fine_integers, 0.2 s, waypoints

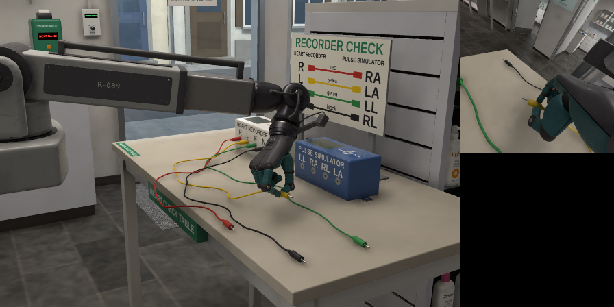R 539 -276 885, 8 -24 -97, -95 -30 0, 0, tips 18 36 104, 19 59 104, 7 33 75, -8 29 69, -17 31 60. Base. Camera -12 -1136 1270, 43 86 -27, 89 -45 0
53908,-27556,88505,23972,-17570,3100,0,1794,3622,10357,1911,5865,10421,686,3336,7491,-845,2925,6877,-1699,3062,6024,0,0,0

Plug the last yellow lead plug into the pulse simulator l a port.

55628,-26723,88817,26068,-14742,3384,0,1783,3794,10189,1907,5512,10221,686,3336,7591,-861,2934,6693,-1641,3067,6198,0,0,0
